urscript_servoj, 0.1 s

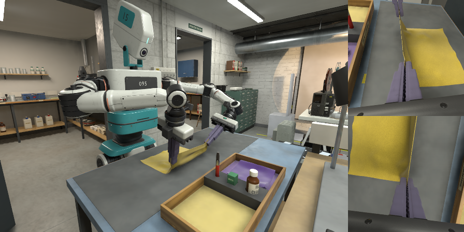R joints 83 29 -82 79 -80 95 -38, 477 -114 73, -24 17 -95, 97 0 -25, 2. L joints 80 52 -97 82 145 -64 105, 476 128 75, -14 -82 -56, -97 0 24, 2. Torso joints 374. Base. Camera 892 -532 364, -68 70 -20, 72 70 -1
servoj([1.4419, 0.5015, -1.4258, 1.3734, -1.3959, 1.6531, -0.6672]) # right
rq_move(251) # right
servoj([1.3988, 0.8997, -1.6928, 1.4279, 2.5366, -1.1142, 1.8371]) # left
rq_move(251) # left
set_torso([0.374])
set_base([0.000, 0.000, 0.0000])

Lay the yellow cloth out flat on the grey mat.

servoj([1.4304, 0.4676, -1.4354, 1.3005, -1.4070, 1.6498, -0.7079]) # right
rq_move(249) # right
servoj([1.3965, 0.8540, -1.7009, 1.3593, 2.5240, -1.1384, 1.8420]) # left
rq_move(249) # left
set_base([0.000, 0.000, -0.0001])
